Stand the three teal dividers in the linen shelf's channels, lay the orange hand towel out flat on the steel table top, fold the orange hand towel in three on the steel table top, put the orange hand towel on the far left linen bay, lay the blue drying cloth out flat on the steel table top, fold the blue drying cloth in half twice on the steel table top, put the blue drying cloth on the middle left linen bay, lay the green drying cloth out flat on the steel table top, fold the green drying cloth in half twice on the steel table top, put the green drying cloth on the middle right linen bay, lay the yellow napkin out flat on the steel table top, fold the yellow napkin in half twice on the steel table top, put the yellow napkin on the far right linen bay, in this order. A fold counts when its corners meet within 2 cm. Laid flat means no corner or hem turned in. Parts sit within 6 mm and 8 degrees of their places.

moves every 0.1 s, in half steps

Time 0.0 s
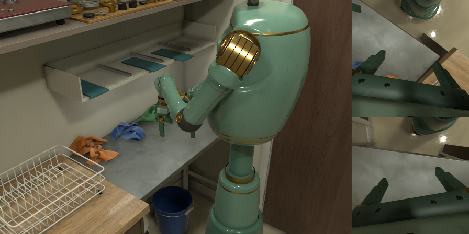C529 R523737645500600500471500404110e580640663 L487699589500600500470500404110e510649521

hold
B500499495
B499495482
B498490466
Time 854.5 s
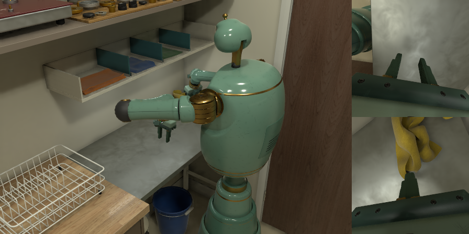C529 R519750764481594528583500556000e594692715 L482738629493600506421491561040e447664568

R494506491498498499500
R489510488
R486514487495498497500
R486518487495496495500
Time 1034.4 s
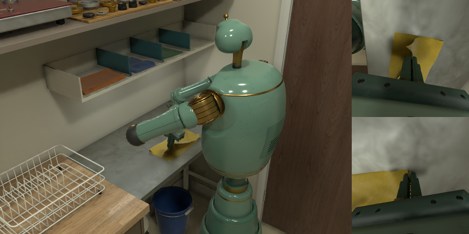C529 R504762691505600493553503585004e569687711 L489750632480597516425474561002e457692565

L501514498506500509500
L502516500509502510500
L502516500509502510500
L502518500508502508500
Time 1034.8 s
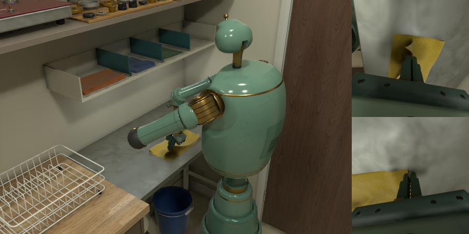C529 R504762691505600493553503585004e569687711 L489754632474594522427466560002e458695563

L502518500508502508500
L501520498506500509500
L500518498507500511500
L501516498506500509500
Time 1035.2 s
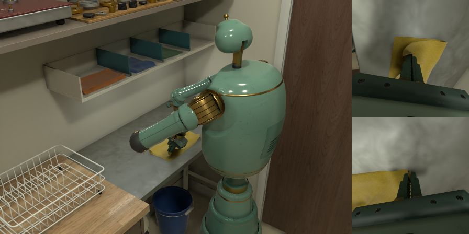C529 R504762691505600493553503585004e569687711 L489758631468591527430458558002e460698562

L502516500508500506500
L502514500505500505500
L500510498503500505500
hold
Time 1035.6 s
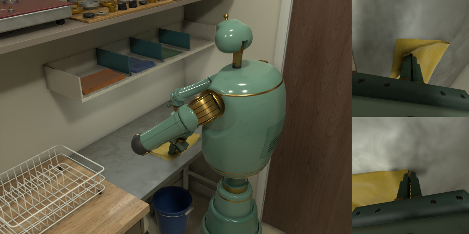C529 R504762691505600493553503585004e569687711 L489761631464588530432453557002e462701561

hold
hold
L503498497500500498500
L505496497497500497515
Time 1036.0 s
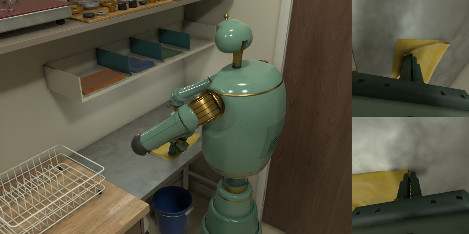C529 R504762691505600493553503585004e569687711 L490761631465589530432454557002e462701561

L507496494497500497509
L509496494497500495520
L509496494495500495500
L509498494495500495500
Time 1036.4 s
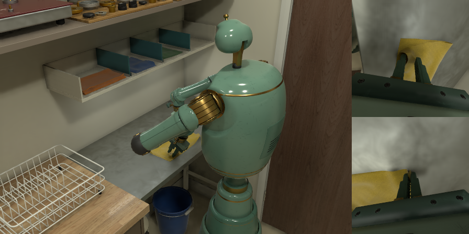C529 R504762691505600493553503585004e569687711 L491760630467591527430458558022e462700561

hold
hold
hold
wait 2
L501500496491500490503
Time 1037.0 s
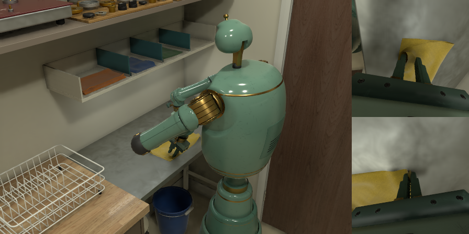C529 R504762691505600493553503585004e569687711 L492761629469592525430460559022e462700561

L504502491482500480506
L505504488479500474500
L505506486479500474500
L506504484482500478500
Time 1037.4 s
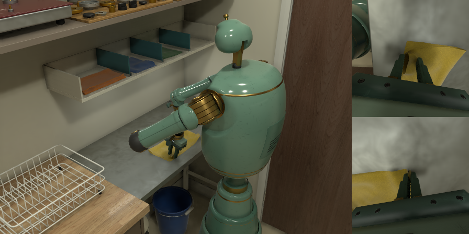C529 R504762691505600493553503585004e569687711 L493762627487598511424482563028e459697562

L508504483485500481500
L510502483488500486500
L510502483492500492505
L510502483
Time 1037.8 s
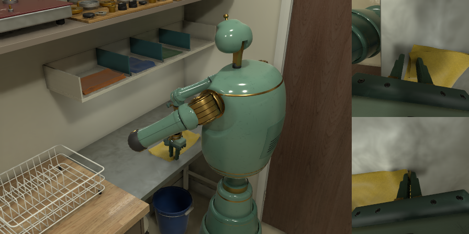C529 R504762691505600493553503585004e569687711 L495762623496600504423494564028e459696561

L513500484
L513500486
L513500486500500500505
L512494489500500500505
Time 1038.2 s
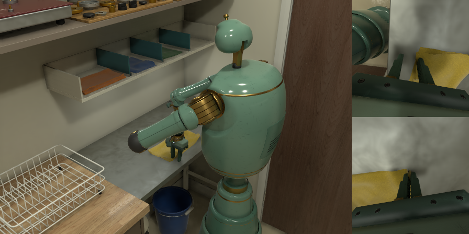C529 R504762691505600493553503585004e569687711 L498762620496600504424494564033e459697560

L510484491
L505474495500500500497
L502468500
L500478502
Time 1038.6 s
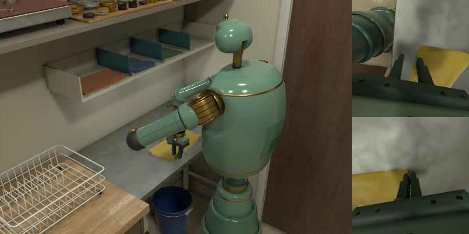C529 R504762691505600493553503585004e569687711 L498757620496600504423494564030e457694560

L500492500
hold
hold
L501496506500484500504
L503494514500470498507
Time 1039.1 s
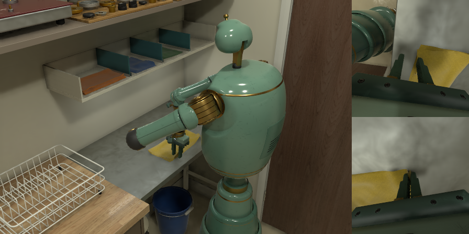C529 R504762691505600493553503585004e569687711 L498756620496600504422494563030e457693561

L504494515500466498500
L504494515500466498503
L504494515500464498500
L504496515500464500504
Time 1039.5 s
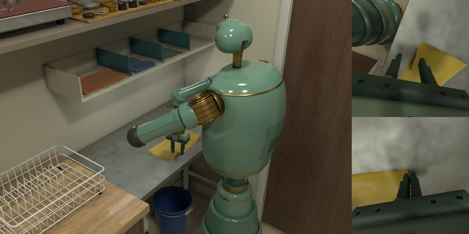C529 R504762691505600493553503585004e569687711 L499755624496600502407496537040e458693565

R502498500498500500500 L506496515502466500500
L505498513501466498503
R500500500500500500500 L504498515500464498500
R500500500 L504496515500466500503
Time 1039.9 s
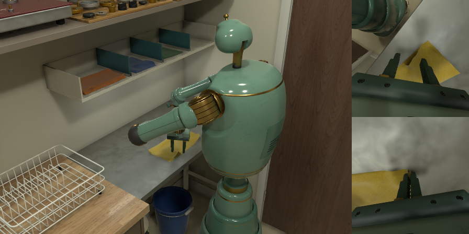C529 R504762691505600492553504585004e569687711 L500755627497600501401497511047e458693569

L504496515502466500500
L506498515501464498500
L506500515500464498500
L506500515500466498500e510506514
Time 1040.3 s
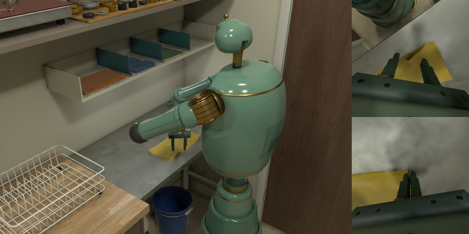C529 R504762691505600493553503585004e569687711 L501754630497600501401498484050e459693572

L506500517500466500500
L506500515502466500500
L506500515502466500500
L508500515500466498500
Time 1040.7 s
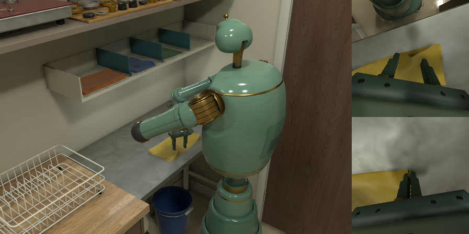C529 R504762691505600493553503585004e569687711 L502755634498600501409498459050e461693575

L506500515500466498500
L508500516501464498500
L508500516502464500500
L508500515500466500500
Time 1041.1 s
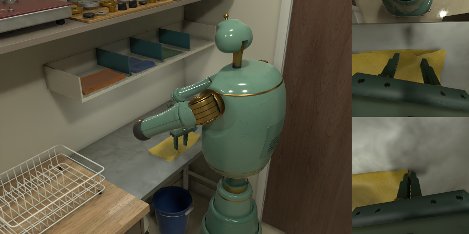C529 R504762691505600493553503585004e569687711 L503755638499600500423499436050e462693579

L506502515500466498500
L506502517501468498500
L504502509502480500500
hold
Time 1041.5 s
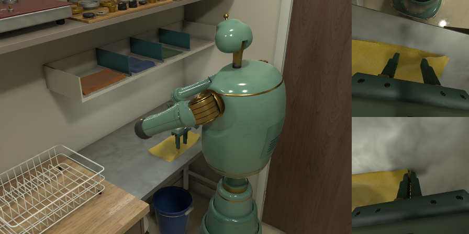C529 R504762691505600493553503585004e569687711 L504755641500600500439500421050e464693581

L502498500500500500500
hold
hold
L501510504507500494500
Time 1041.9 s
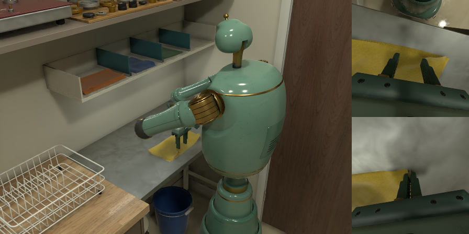C529 R504762691505600493553503585004e569687711 L505755641500600500439500421050e464693581

L500520508512500491500
L497522505
L496522501
L497518497
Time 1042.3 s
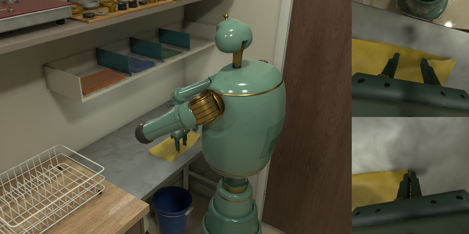C529 R504762691505600493553503585004e569687711 L504760642504600505439507421050e465697578

L496514493
L493510489e502512483
L491506488
L488502485
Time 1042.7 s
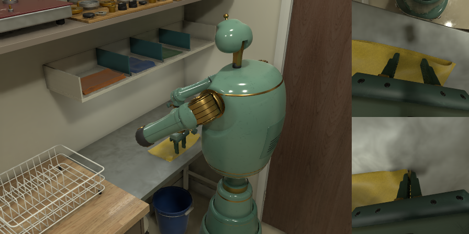C529 R504762691505600493553503585004e569687711 L503762640504600506439507421050e465699575

L485502481
L484500477
L484500477
L482500478
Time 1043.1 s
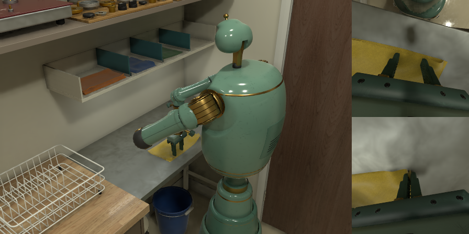C529 R504762691505600493553503585004e569687711 L500763636504600506439507421050e463699569

L485500481
L491500488
hold
hold
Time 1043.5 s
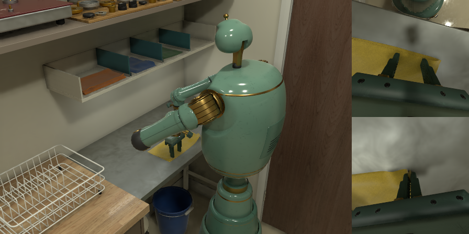C529 R504762691505600493553503585004e569687711 L497763633504600506439507421050e461698566

hold
hold
L497496495
L495492487
L492494484
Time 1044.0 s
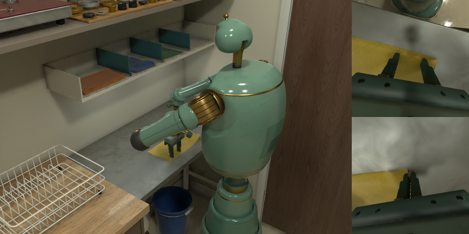C529 R504762691505600493553503585004e569687711 L496762631504600506439507421050e461698565

L492498484
L494504485
L497508488
L498506492
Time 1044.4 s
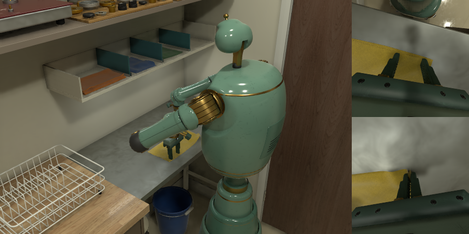C529 R504762691505600493553503585004e569687711 L495763628504600506439507421050e460698562

hold
L501490498
L503480497
L502484500
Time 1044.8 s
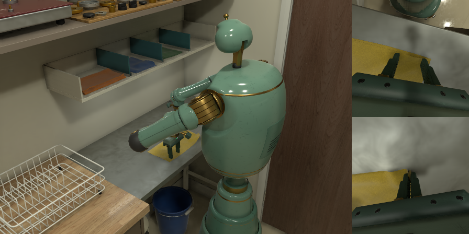C529 R504762691505600493553503585004e569687711 L495761628504600506439507421050e459697561

hold
hold
hold
L508494506
L516488513500500502500
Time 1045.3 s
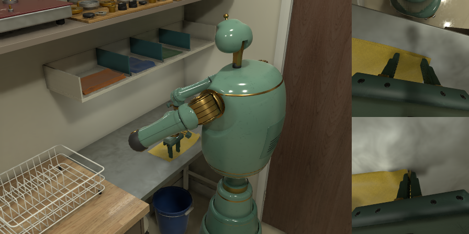C529 R504762691505600493553503585004e569687711 L495760628504600505439507421050e459696562

L524482523501498504500
L531482533501498506500
L536486542500498506500
L541492547499498504500
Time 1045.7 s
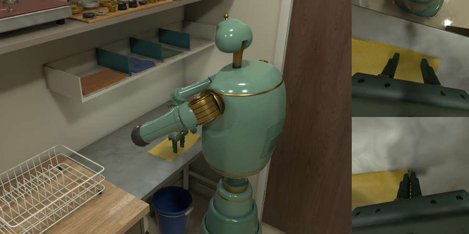C529 R504762691505600493553503585004e569687711 L501757634501600506440505421050e462696572

L541496554501498504500
L539496556501498504500
L539496556501498504500
L541498556
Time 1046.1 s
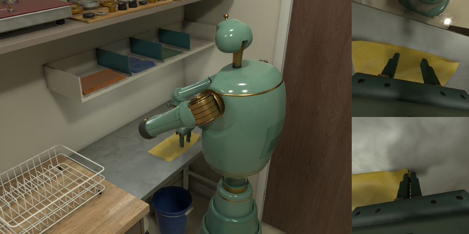C529 R504762691505600493553503585004e569687711 L510756648497600506441503420050e469696587

L541498556501498504500
L542496557
L542496557503498503500
L541496556503498503500
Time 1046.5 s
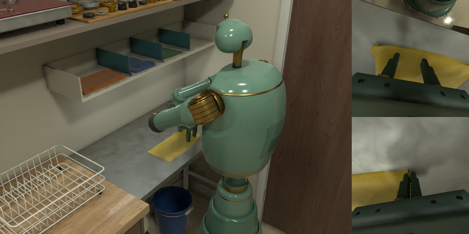C529 R504762691505600493553503585004e569687711 L519756660495600506442501419050e479695599

L539498556501500504500
L535498555501500504500
L530498552
L523500548502498501500
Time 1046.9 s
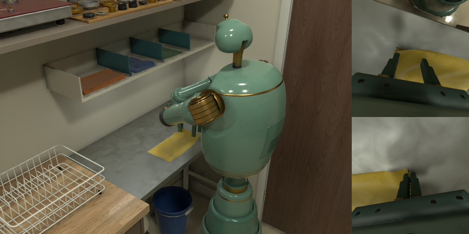C529 R504762691505600493553503585004e569687711 L526756672492600505442500418050e491693609

L514504540
L511504528
L506500515
hold
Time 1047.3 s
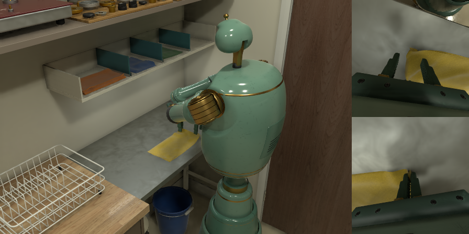C529 R504762691505600493553503585004e569687711 L529756679492599506443500418050e498692613

hold
hold
L500502498
L501506498
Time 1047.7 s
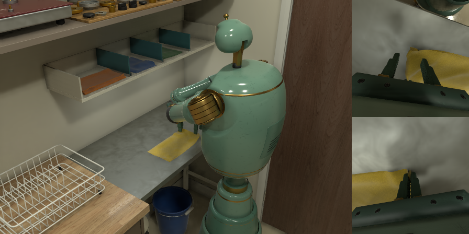C529 R504762691505600493553503585004e569687711 L529756679492599506443500418050e497692613

L501510496499500502500
L501510496
L499512496
L499516496498500500500
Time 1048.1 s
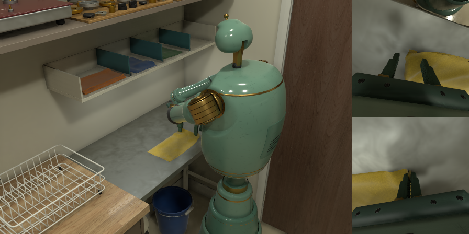C529 R504762691505600493553503585004e569687711 L529759678491599506443499418050e498693613

L500516498
L502514500498500500503
L502514500
L502514500500500502496
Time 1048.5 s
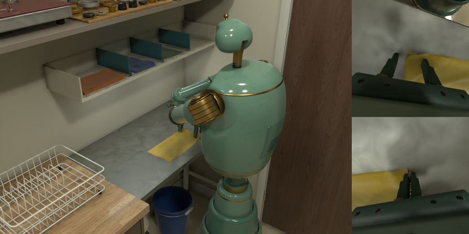C529 R504762691505600493553503585004e569687711 L529762678490599504443498418053e501694613

L500510500500500502500
L500506500
hold
L500502498
L500502498500500500500
hold
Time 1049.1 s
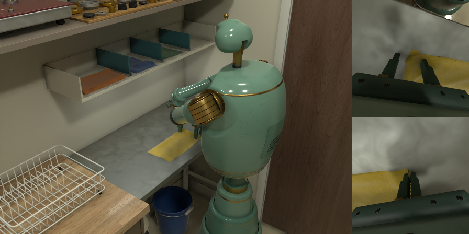C529 R504762691505600493553503585004e569687711 L529764678489599504443497418049e502695613

hold
hold
L497502497500500500494
L497502495500500500489
L495502495
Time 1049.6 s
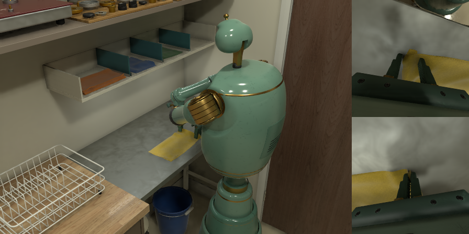C529 R504762691505600493553503585004e569687711 L528764678489599504443497418037e501695613

L495502495500500500496
L495502495
L497502495498500500496
L497502495
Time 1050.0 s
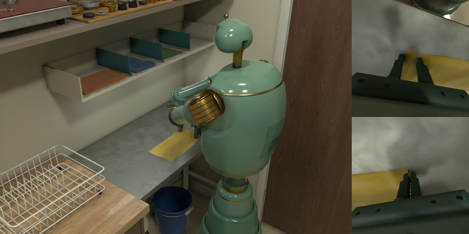C529 R504762691505600493553503585004e569687711 L528764677489599503443496418029e500695613

L497502495500500500495
L495502495
L495502495499500502497
L497502495
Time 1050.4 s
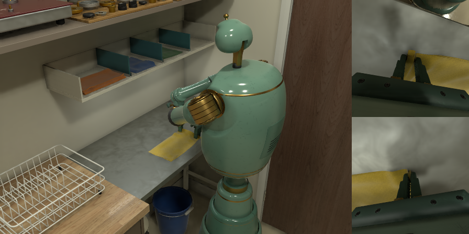C529 R504762691505600493553503585004e569687711 L527764676488599502443495418021e499695612

L499502496
L499502496
hold
hold
hold
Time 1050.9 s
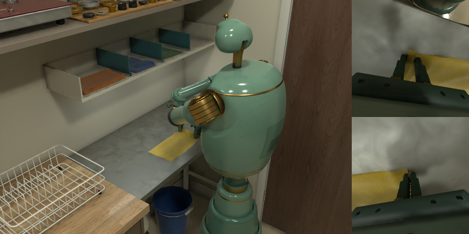C529 R504762691505600493553503585004e569687711 L527764675488599502443495418021e499695612

L497502497501500498496
L497500495503500497491
L497500495507498494500
L497502497511498493497
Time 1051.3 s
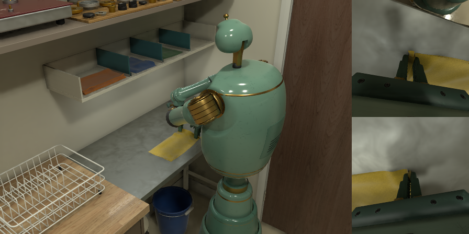C529 R504762691505600493553503585004e569687711 L527764675490599504442497418012e496696610

L499502496513500493494
L499502496512500491497
L497502497512500491505
L497504497514500490495
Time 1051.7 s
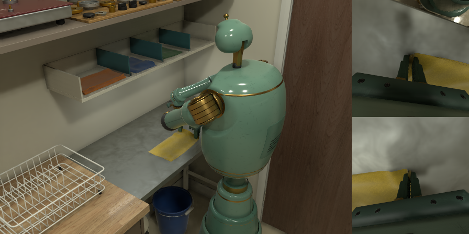C529 R504762691505600493553503585004e569687711 L526763674496599514443509418009e491698606

L497504495512500491500
L497502495509500494500
hold
hold
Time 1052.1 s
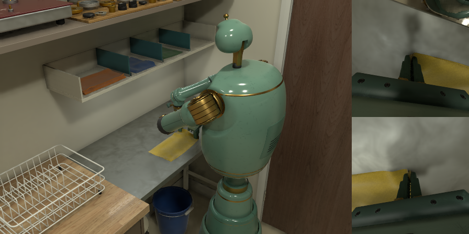C529 R504762691505600493553503585004e569687711 L526763674501598520444517419004e487700602

hold
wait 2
R500494500502502500500 L498498499498502500500
R500490498503506497500 L497492497497502503500
R497486497503510497500 L497482497495502503500
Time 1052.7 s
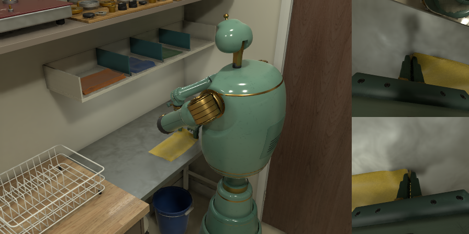C529 R504761691506600494554502584004e568686711 L525762674500598519443516419004e487699602

R497482495505510497500 L499474496493502506500
R496478491505506497500 L499470494493502506500
R493474489507502494500 L495470489495500503500
R490472486507500494500 L490472484495500503500
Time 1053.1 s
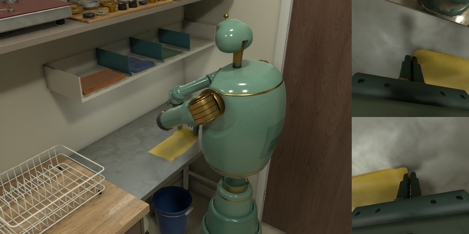C529 R503757690508600497559497581004e565683711 L525757672497599515442510419004e486696604

R487472483507500494500 L487474483495500503500
R487474481 L487474483
R487472481503500497500 L487474483
R486474479 L487476483
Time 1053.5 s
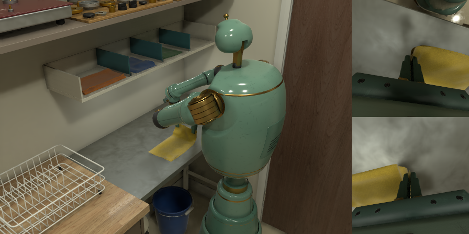C529 R501752686511599501558493581004e560680709 L522752669496599513441508419004e481693603

R486476479 L487476481501500498500
R486478479 L485476481
R486478479502500500500 L482478480
R484480479 L484482477500500500500
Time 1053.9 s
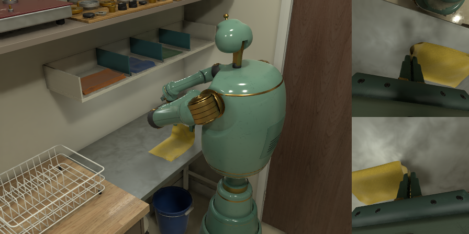C529 R497746681512599502558491581004e556677708 L518746664497599513442509419004e476691600

R484482479501500498500 L484484477502500500500
R481482476 L483484475
R481484474502500500500 L483484475
R483486473502500500500 L483486473501500498500
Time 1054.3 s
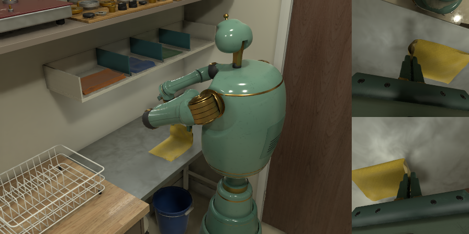C529 R493742676513599503558490581004e551675705 L515742659497599515442510419004e470689595

R483486475503500497500 L483490473503500497500
R484488477503500497500 L484492477
R486492479503500497500 L484492479501500498500
R490496484 L488494485501500498500
